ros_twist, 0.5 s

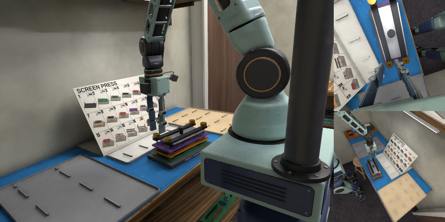R 415 -65 134, 0 0 -100, -99 12 0, 37. Base. Camera -140 562 430, 60 -75 -28, -79 -62 -5

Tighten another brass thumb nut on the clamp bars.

twist: {linear: {x: 0.001, y: 0.005, z: -0.031}, angular: {x: 0.01, y: -0.01, z: 1.91}}
gripper: {position: 0.000}
cmd_vel: {linear: {x: 0.000, y: 0.000}, angular: {z: 0.000}}
